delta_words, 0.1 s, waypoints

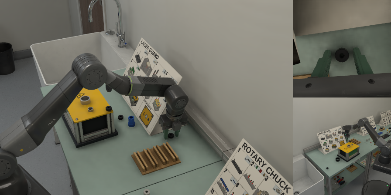R 94 1027 1200, -6 98 16, 94 0 35, 41. Base. Camera 1923, -1 57 82, 100 1 0

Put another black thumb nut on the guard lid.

R up 1 tipaway 0 close 40 B500500500
